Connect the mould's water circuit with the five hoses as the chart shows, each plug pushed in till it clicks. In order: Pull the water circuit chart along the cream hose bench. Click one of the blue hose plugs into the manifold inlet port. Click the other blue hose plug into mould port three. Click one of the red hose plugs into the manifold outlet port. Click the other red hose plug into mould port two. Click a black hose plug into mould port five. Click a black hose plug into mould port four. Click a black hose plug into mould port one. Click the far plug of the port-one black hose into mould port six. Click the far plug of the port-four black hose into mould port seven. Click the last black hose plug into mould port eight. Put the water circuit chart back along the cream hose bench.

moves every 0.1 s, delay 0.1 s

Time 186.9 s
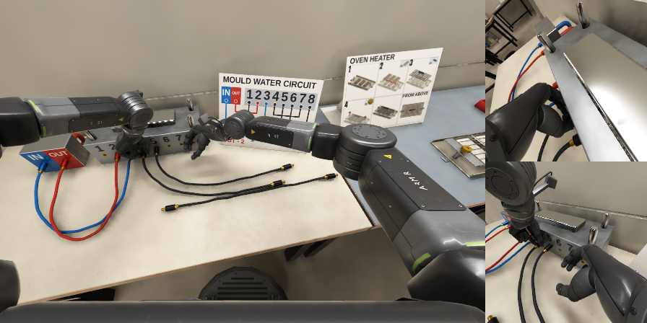C553 R449626355446578468448499585033t514523625i524571625m506572625r490540566l479539560e556575311 L402635361516598512596482520017t514472625i524439626m506441625r490457556l478458551e387549296 E500552

hold
Lm500496500
Lt500499500
Lm500495501
L500499498500499500500t501502499i500494499m500490501r500501502l500501501
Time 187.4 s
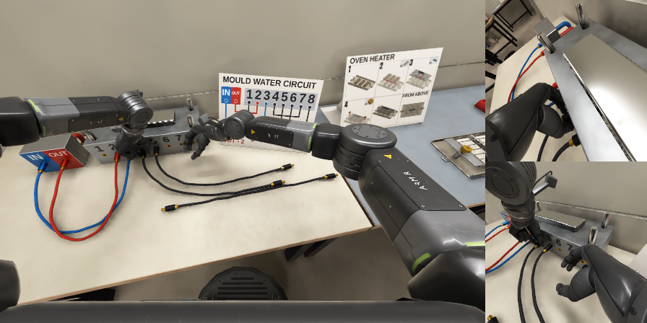C553 R449626355446578468448499585033t514523625i524571625m506572625r490540566l479539560e556575311 L402635361516598512596482520020t514473625i524437626m506439624r490457556l478458551e387549296 E500552

L501499496499497499500t501502499i500495499m501489501r500500504l501503503
L502499492499493499500t500501500m501488502r500501505l500501504
L502501488498487498500m500489502r500501503l501501503e502499502
L503501485498484498500t500499500m500491502r500503504l501500506
L504500485497482497500m500494502r500502504
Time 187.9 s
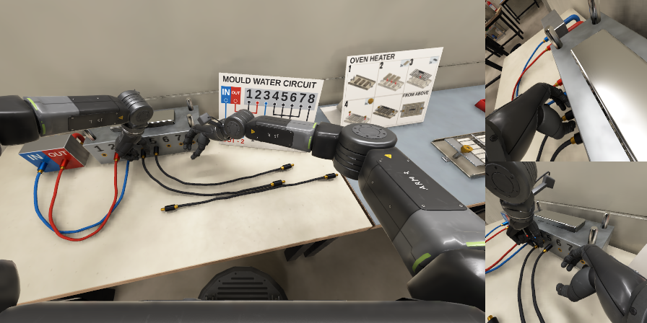C553 R449625355446578468448499585033t514523625i524571625m506572625r490540566l479539560e556575311 L402635358516598513593480532028t515474625i524432625m507431625r490458561l478460555e387548296 E500552

L505499488498485497500r500501504
L504500492499491498500m500499501
L503499496499496500500m499503500
L501499498499499500500m500506499r500500501
Lm500506499
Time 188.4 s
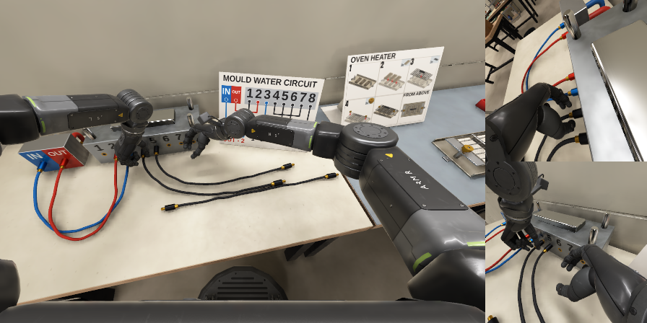C553 R449625355446578468448499585033t514523625i524571625m506572625r490540566l479539560e556575311 L404635354516598513585479549028t515473624i524432625m506428626r490460565l479460559e387548296 E500552

hold
Lt500496500i500505500m500506499
Lm500506499
Lt500496500i500505500m500506500
Lt500496500i500505500m500505500
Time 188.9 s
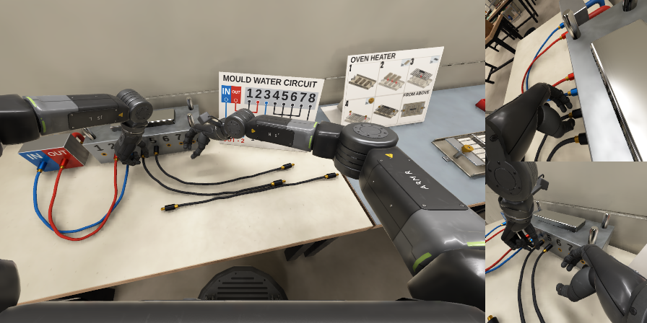C553 R449625355446578468448499585033t514523625i524571625m506572625r490540566l479539560e556575311 L404635354517598513585479548018t515470624i524437625m507437625r490460566l479460559e387548296 E500552

Li500505500m500505500
Lt500496500i500505500m500505500
Lt500501500i499505500m500505500
Li500505500m500505500
Li500506500m500506500
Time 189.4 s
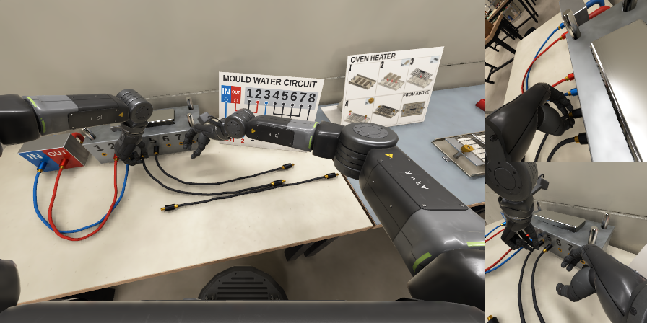C553 R449625355446578468448499585033t514523625i524571625m506572625r490540566l479539560e556575311 L404635354517598513585479548010t515469625i524444626m507443626r490460566l479460559e387548296 E500552

Li500506500m500506500
Li499500499m500507499
L501498502m499508499
L500498504t502482495i497510496m498509495r500500499l500500499
L500497507t504466487i496518494m498516490r500500497l500500497
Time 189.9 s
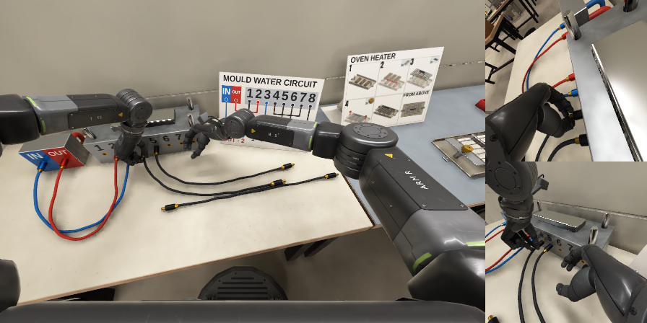C553 R449625355446578468448499585033t514523625i524571625m506572625r490540566l479539560e556575311 L403635354517598512585479548009t515471625i523446625m507448627r490460566l479460559e387548296 E500552

L500497508t506456478i494523490m498521485
L499497509t507457477i494523488r500500497
L498498510t507457477i494523488m499523485r500500497l501499498
L498499510l501499498
L499501507t506457477i493523488m498524485r500500497l501499498
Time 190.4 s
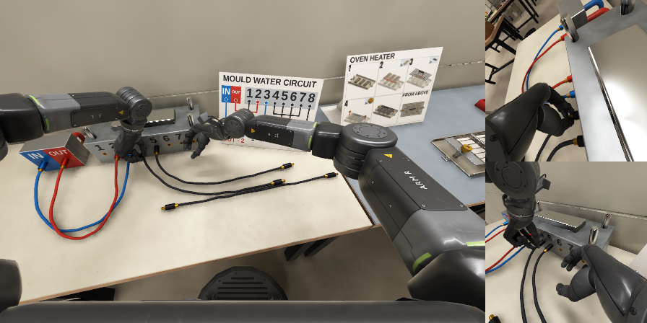C553 R449625355446578468448499585033t514523625i524571625m506572625r490540566l479539560e556575312 L402635356517598511585480549003t514467624i524450626m506448626r490460561l479460556e388549298 E500552

L500501507r500499497l500500498
L501502507i492524488l500500498
L502502508
L503501508t506456477r500499498l500499498
L504500509
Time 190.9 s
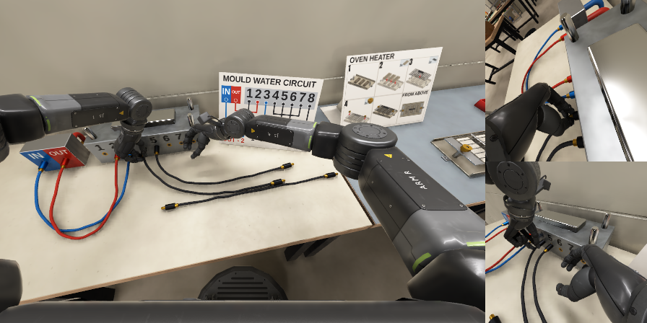C553 R449625355446578468448499585033t514523625i524571625m506572625r490540566l479539560e556575312 L402635356517598512585480549003t515467624i524451625m506448627r490459558l479459553e388549299 E500552

L504499509
L503498509m497525484r500499499
L502498508
L501500507
L502500505
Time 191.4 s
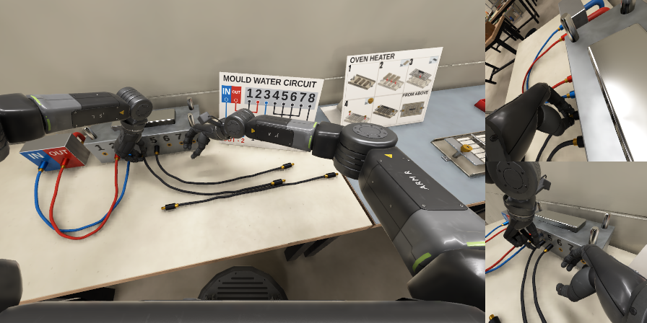C553 R449625355446578468448499585033t514523625i524571625m506572625r490540566l479539560e556575312 L403635356517598511585480549003t515467625i524451625m507448627r490458556l478458551e389549298 E500552

L503499501
L504499499
Lt506455476r499499499
Lt505458479i493519491m497522486r499499500
Lt503473490i497506497m498510493r500502502l500500502
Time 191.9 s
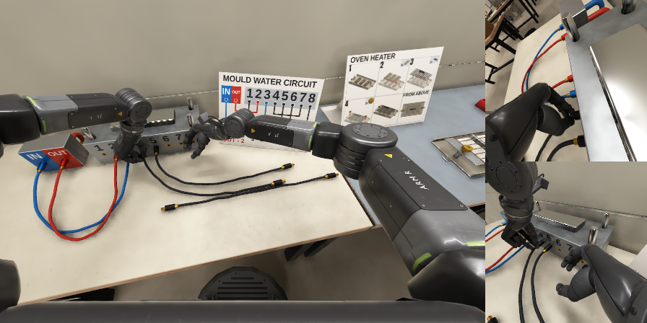C553 R449625355446578468448499585033t514523625i524571625m506572625r490540566l479539560e556575311 L403635355516598512585480549003t515468625i525451625m507449627r490457556l478458551e388549296 E500552

Lt500493498i499494499m499495497r500502505l501503505
Lt500500499i500490501m500491498r500502509l501502504
Lt501501500i501489500m501491498l500501503
Li500490499m501494499l500500502
Li500495499m501498500r500500502
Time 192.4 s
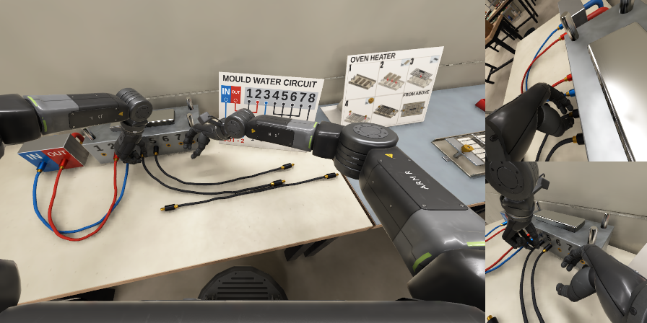C553 R449625355446578468448499585033t514523625i524571625m506572625r490540566l479539560e556575311 L403635355517598513585479548013t515468624i524440626m506439625r490460565l478461556e387549296 E500552

Li500499499l500500502
Lt500505500i500496501m500496501
Lt500506500m499495501l500500502
Li500496500l501500501
Lm500498500l501500501
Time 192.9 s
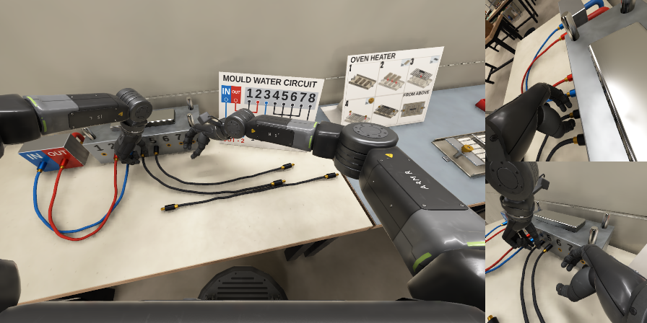C553 R449625355446578468448499585033t514523625i524571625m506572625r490540566l479539560e556575311 L403635355517598513585479548025t515473625i524433626m506433626r490460566l478461559e387549296 E500552

hold
hold
L501497499
L501493499
L501486500
L501478501
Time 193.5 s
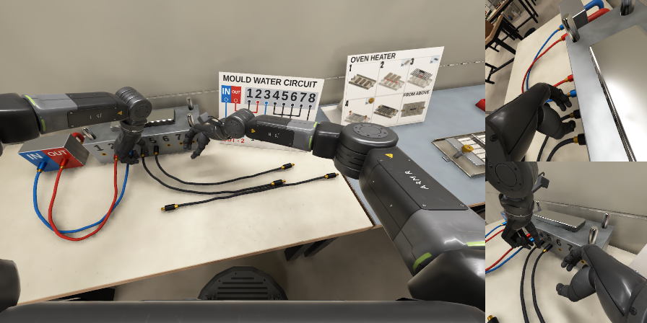C553 R449625355446578468448499585033t514523625i524571625m506572625r490540566l479539560e556575311 L403633355517598513585479548027t515474625i524432625m506432626r490460566l479461559e387548296 E500552

L500479501
L500487500
hold
hold
R509498500 L502494497t500501500i500499500m500499500
R519496500 L503490493500499500500t500502500i500498500m500498500
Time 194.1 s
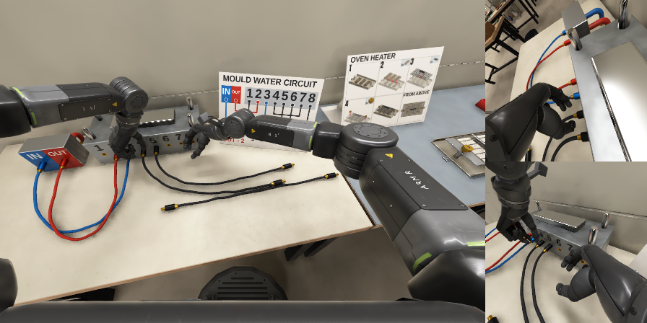C553 R449625355446578468448499585033t514523625i524571625m506572625r490540566l479539560e556575311 L403627355517598513585479548027t515474625i524432625m506432626r490460566l479461559e387545295 E500552

R534494501 L507487488500495501500
R543492502 L512488484499492502500
R542493502 L516492481497487502500
R532495501 L519496479497484502500
R517497500 L520500479497482502500
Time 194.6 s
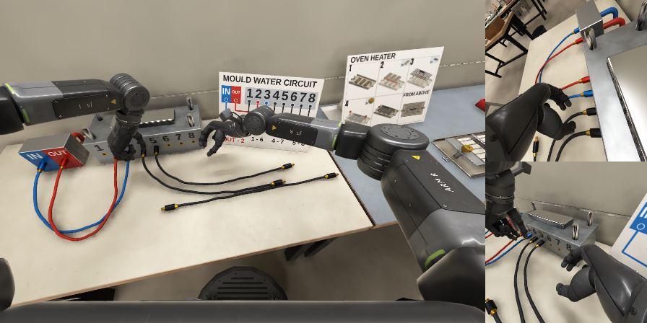C553 R465623356446578468448499585033t514523625i524571625m506572625r490540566l479539560e570574309 L407623350513598513580481558031t515476624i524431625m507430626r490460566l479461559e386543294 E500552

R507498500 L520501479496482502500
L520502478496481502500
R501499499 L520501478496482503500
L521501478496482503500e507500505
L522501479496482502500
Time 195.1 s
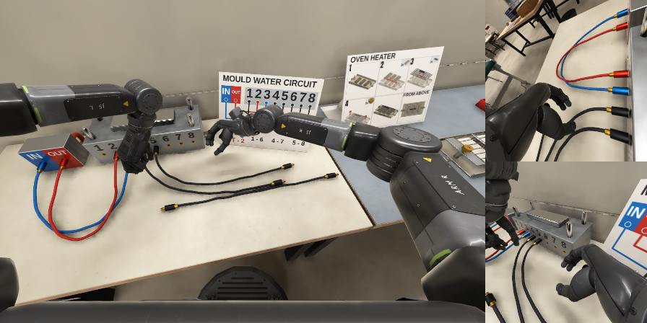C553 R469622356446578468448499585033t514523625i524571625m506572625r490540566l479539560e573574308 L416624339505599510558489581031t515476624i524431625m507430626r490460566l479461559e388545297 E500552

L522501479497481502500
L521501479497481502500
L520501479496481502500
L520502479496482502500
L520502479496482503500
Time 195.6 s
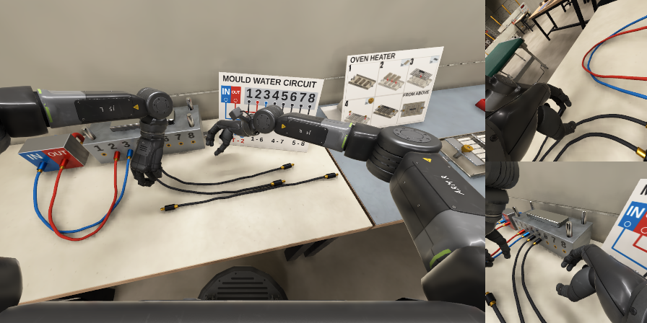C553 R469622356446578468448499585033t514523625i524571625m506572625r490540566l479539560e573574308 L426625328499600505529496596031t515476624i524431625m507430626r490460566l479461559e390546299 E500552

L520502480497481503500
L520504480497481502500
L519506480497481502500
L517509481496482502500
L516510483497484502500
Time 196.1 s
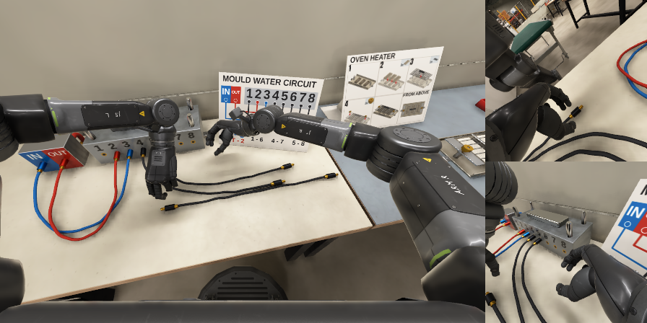C553 R469622356446578468448499585033t514523625i524571625m506572625r490540566l479539560e573574308 L436627318493600498496502600031t515476624i524431625m507430626r490460566l479461559e390549299 E500552

L513508486498488501500
L509504491498492501500
L504502495499495500500
hold
hold
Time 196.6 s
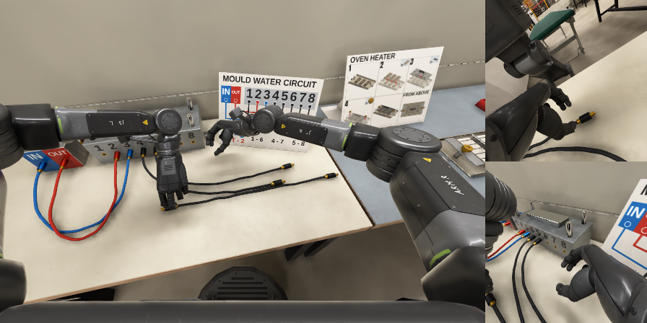C553 R469622356446578468448499585033t514523625i524571625m506572625r490540566l479539560e573574308 L441631312492599492477506597031t515476624i524431625m507430626r490460566l479461559e390552299 E500552

hold
hold
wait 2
L497507498t500499500i500501500m500501500
L493515498500501500500t500497500i500502500m500503500
L490522498t500495499i499501500m500502499
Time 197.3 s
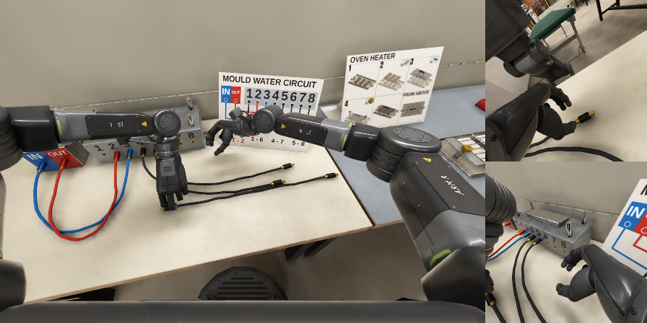C553 R469622356446578468448499585033t514523625i524571625m506572625r490540566l479539560e573574308 L440633312492599492477506597030t515476625i524431625m506431626r490460566l479461559e390553298 E500552

L490524498t501487497i499505499m500506498r500499498l500500498
L493520498t500498500i500501500m500502500r500499500l500501500e502507501
L497515499t501493498i500503499m500504499r500500498l500500499
L500510499t500506502i500499501m500498501r500500501l500500501
L501509498t500505501
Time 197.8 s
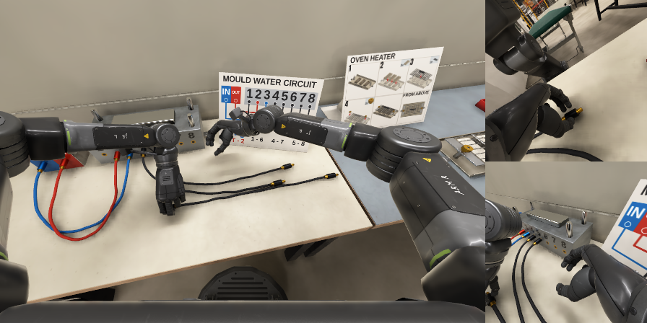C553 R469622356446578468448499585033t514523625i524571625m506572625r490540566l479539560e573574308 L436643312492599492478506597017t516467623i523435624m506436624r490460565l479461559e390557298 E500552

L501506499r500500501
hold
hold
Lt499499501i500503500m500503500
Lt499497501i500506500m500505500
Lm500505500
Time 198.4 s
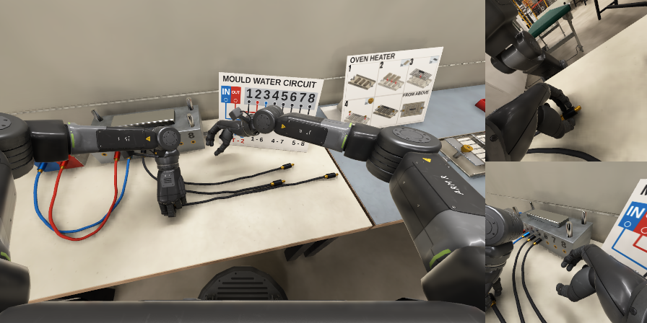C553 R469622356446578468448499585033t514523625i524571625m506572625r490540566l479539560e573575308 L436645312492599492478506597022t516470624i523434626m507434625r490460566l478461559e391558299 E500552

Lt499495500i500506500m500505500
Lt500492497i500504498m500503498
Lt502476491i498511496m499510495r500500497l501500498
Lt504464483i497516493m499515492
Lt504465483i497517493m499516492r500500497l501499497
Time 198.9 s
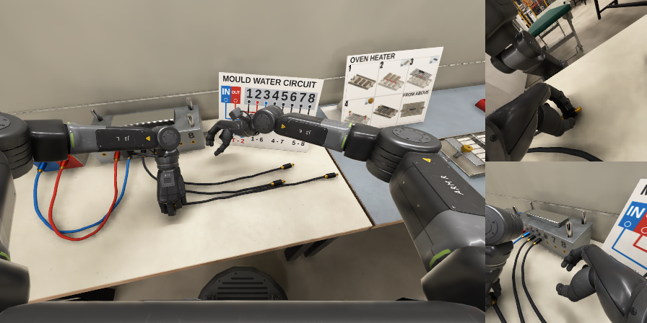C553 R469622356446578468448499585033t514523625i524571625m506572625r490540566l479539560e573575308 L436645312492599493478505597014t516468624i524439625m507439625r490460565l479461559e391558299 E500552

L501498498t504463481i497519492m499517491r500500497
L501495498l501500498
L500491498t504465482r500500497l500500498
L501485499t504467483i499518492m498516492r500500497l500500498
L502480499t503468485i499517493m498515493l500500498
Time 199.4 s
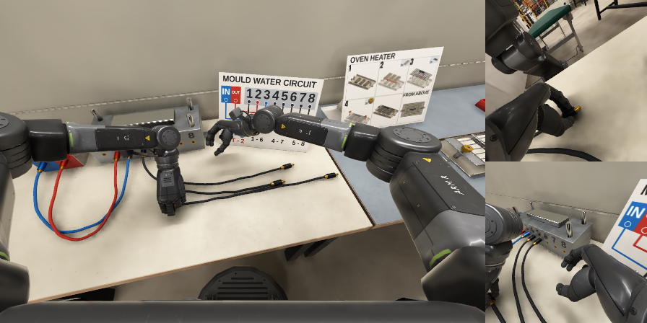C553 R469622356446578468448499585033t514523625i524571625m506572625r490540566l479539560e573575308 L436644312492599492478506597012t516466624i522439625m507439624r490460561l479460555e390558298 E500552

L503477500t503470486r500499497l500499498
L503477500i498516494m499514493l500499498
L503484499t503471487l500499498
Lr500499499
Lt503472487i498515494l500499499
